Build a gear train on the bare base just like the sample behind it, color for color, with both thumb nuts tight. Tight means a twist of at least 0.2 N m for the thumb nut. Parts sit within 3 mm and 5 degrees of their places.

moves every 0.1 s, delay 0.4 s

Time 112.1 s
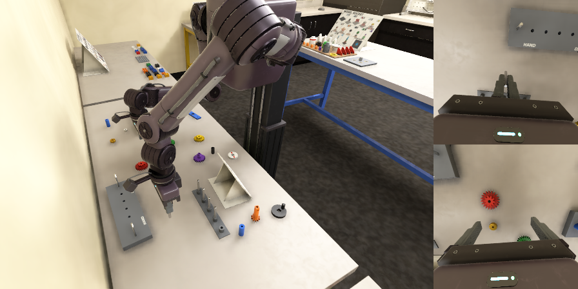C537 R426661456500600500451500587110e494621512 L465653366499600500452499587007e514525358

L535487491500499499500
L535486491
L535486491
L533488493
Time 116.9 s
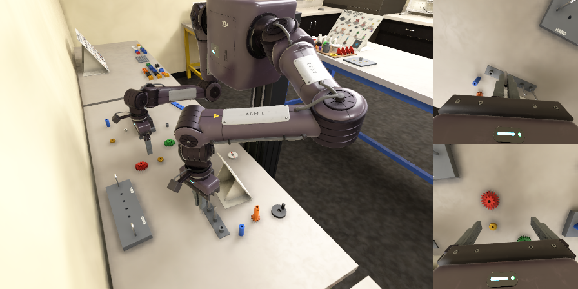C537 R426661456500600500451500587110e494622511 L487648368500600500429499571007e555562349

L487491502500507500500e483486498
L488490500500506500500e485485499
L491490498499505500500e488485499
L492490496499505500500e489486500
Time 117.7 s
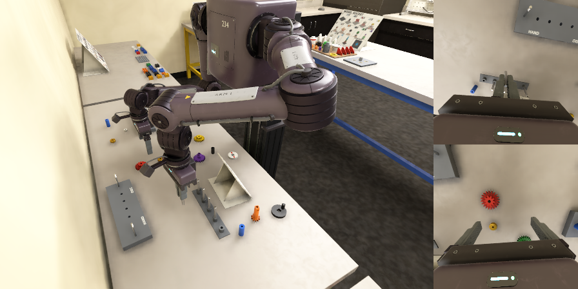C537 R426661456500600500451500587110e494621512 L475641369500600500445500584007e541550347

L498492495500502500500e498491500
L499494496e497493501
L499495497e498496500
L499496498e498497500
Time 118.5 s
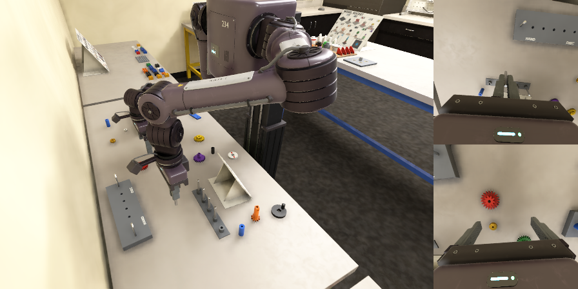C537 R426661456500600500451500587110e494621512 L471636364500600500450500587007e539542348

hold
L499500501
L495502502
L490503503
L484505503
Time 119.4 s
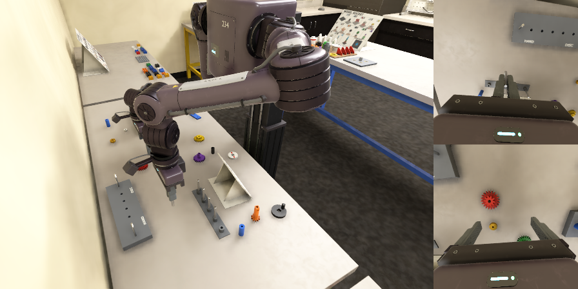C537 R426661456500600500451500587110e494621512 L468637364500600500451500587007e536543348

L467512505
L467512505e464505515
L468513504
L471514503
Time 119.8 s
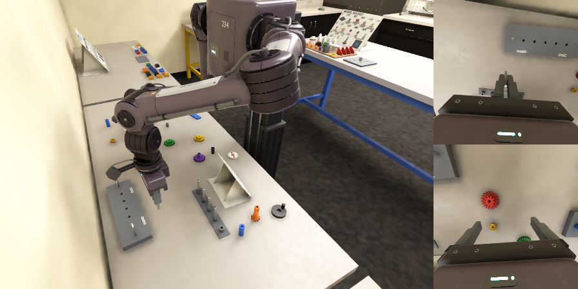C537 R426661456500600500451500587110e494621512 L454643365500600500451500587007e521546352

L476516502
L482516501
L490516500
L494512500
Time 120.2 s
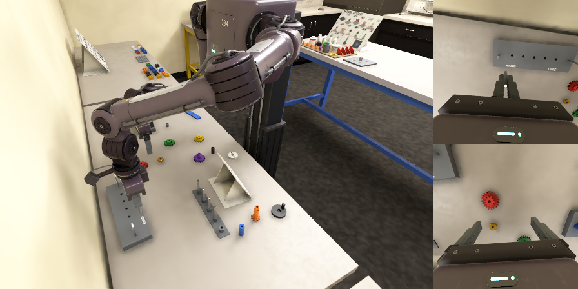C537 R426661456500600500451500587110e494621512 L441649367500600500451500587007e510548357

L496507501
L499503501
hold
hold
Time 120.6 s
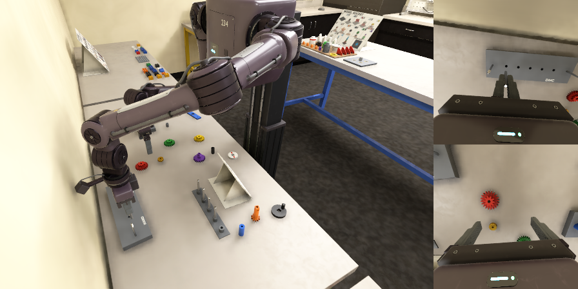C537 R426661456500600500451500587110e494621512 L434657367500600500451500587007e500554364

hold
hold
hold
hold
L501498500
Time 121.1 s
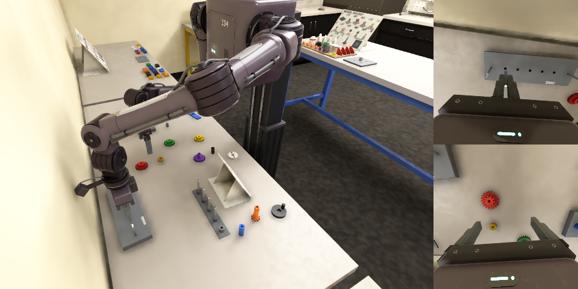C537 R426661456500600500451500587110e494621512 L433658367500600500451500587007e500554364

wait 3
L502500501
L502501501
L501502501
L501502501
L501503501
L501503501
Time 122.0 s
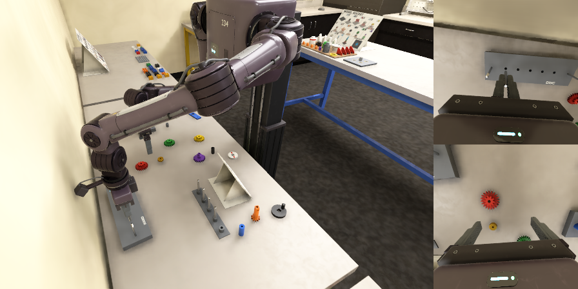C537 R426661456500600500451500587110e494621512 L433658366500600500451500587007e500554364

L500503501
L500503500
L501503500
L502503501
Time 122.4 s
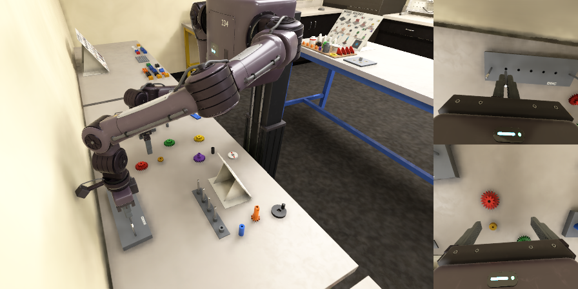C537 R426661456500600500451500587110e494621512 L434659366500600500451500587007e499555364

L501504501
L501504501
L501503501
L501503500
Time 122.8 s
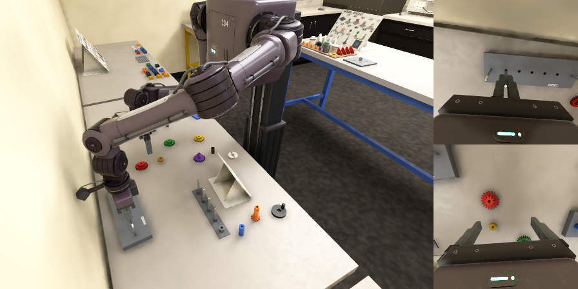C537 R426661456500600500451500587110e494621512 L433661366500600500451500587007e499556365

L501503500
L501503501
L501505501
L501499501
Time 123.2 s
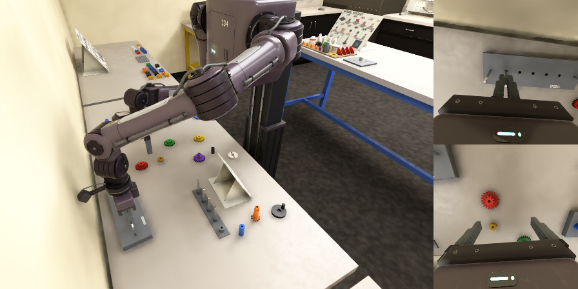C537 R426661456500600500451500587110e494621512 L433663366500600500451500587007e499558365

hold
hold
hold
hold
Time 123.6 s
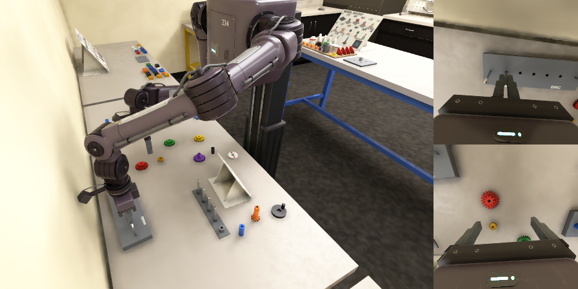C537 R426661456500600500451500587110e494621512 L433664366500600500451500587007e499558366

hold
hold
L500499503
L500498504
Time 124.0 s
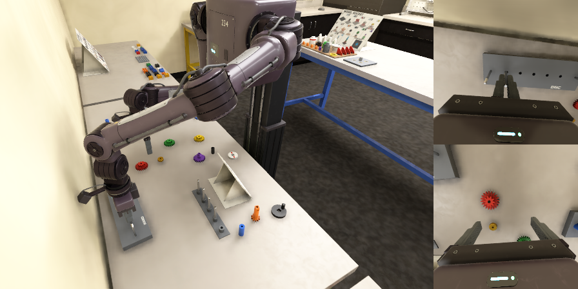C537 R426661456500600500451500587110e494621512 L433664366500600500451500587007e499558365

hold
L501499501
L501500501
L501501501
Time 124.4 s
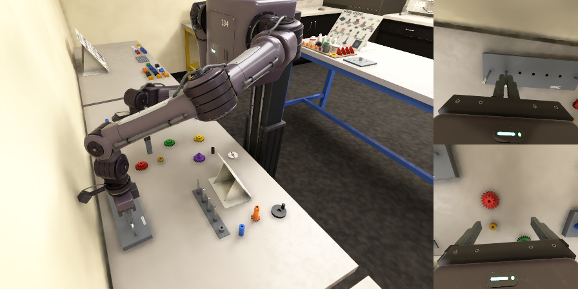C537 R426661456500600500451500587110e494621512 L433664367500600500451500587007e499558366

L501502501
L501502501
L502502502
L502502502
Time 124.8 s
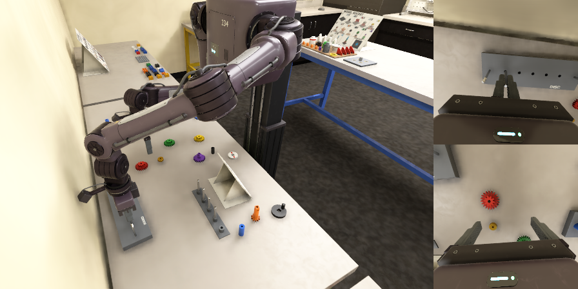C537 R426661456500600500451500587110e494621512 L433664367500600500451500587007e499558366

hold
L501501502
L501502502
hold
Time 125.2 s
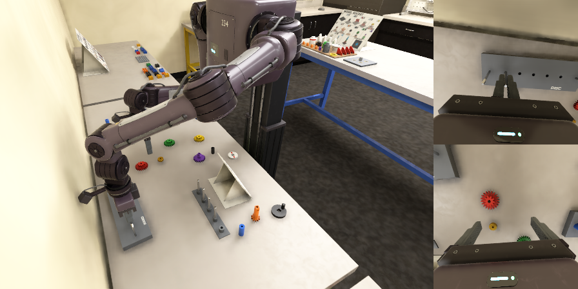C537 R426661456500600500451500587110e494621512 L433665366500600500451500587007e499559366

L501501502
L501501502
L502502502
L502502502
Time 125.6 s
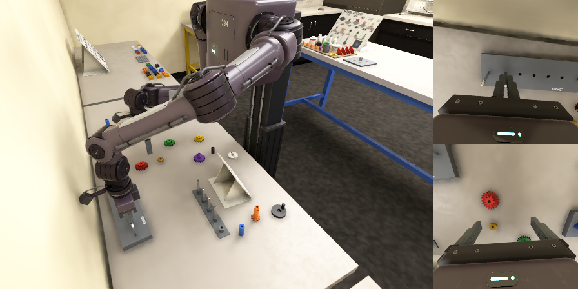C537 R426661456500600500451500587110e494621512 L433666366500600500451500587007e498559366

hold
L502501502
L501502502
L501502502
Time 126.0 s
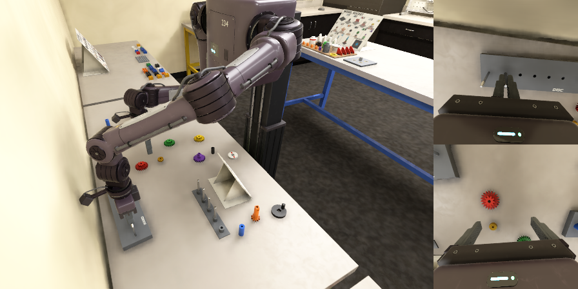C537 R426661456500600500451500587110e494621512 L433667366500600500451500587007e498560367

L502502502
hold
L502503502
hold
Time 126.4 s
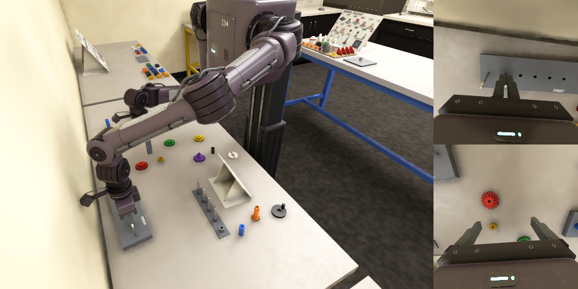C537 R426661456500600500451500587110e494621512 L433668366500600500451500587007e498561367

hold
hold
L502504502
hold
L502505502
L502506502
hold
L502507502
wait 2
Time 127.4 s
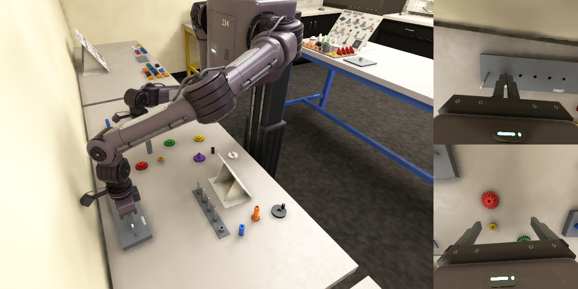C537 R426661456500600500451500587110e494621512 L433668366500600500451500587007e498561367

hold
hold
hold
L502504502
L502501502501500500515
L502500502
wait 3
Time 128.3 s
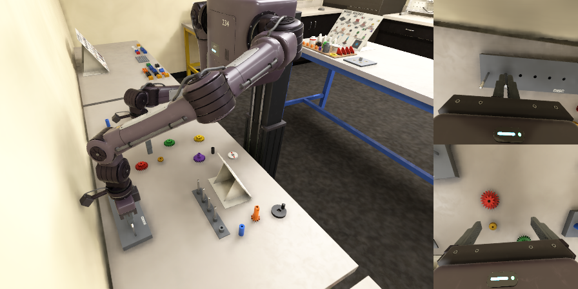C537 R426661456500600500451500587110e494621512 L433668366500600500451500587007e498561367

hold
hold
hold
L501493500
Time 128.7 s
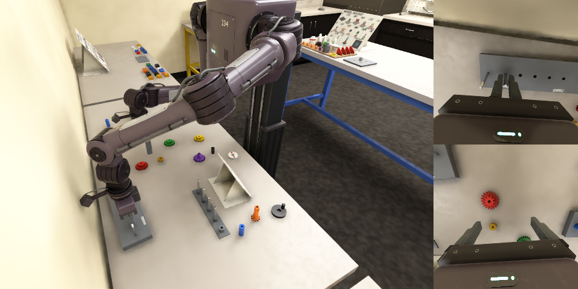C537 R426661456500600500451500587110e494621512 L433668367500600500451500587022e498561367

L501487500
L501480501
L502476502
L511473502
